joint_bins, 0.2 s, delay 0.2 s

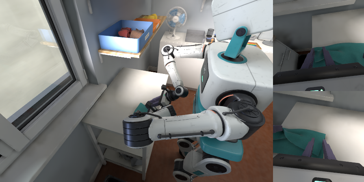R joints 78 14 -122 127 -161 98 126, 405 -54 843, 74 0 -68, -1 -100 0, 34. L joints 92 28 -133 131 -159 82 128, 443 141 848, 70 3 -71, 5 -100 0, 34. Torso joints 375. Base. Camera 254 578 1545, 27 -70 -66, -94 -34 -2

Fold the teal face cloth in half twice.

136 130 132 134 136 129 127 68 136 132 131 136 135 130 125 68 128 128 128 128
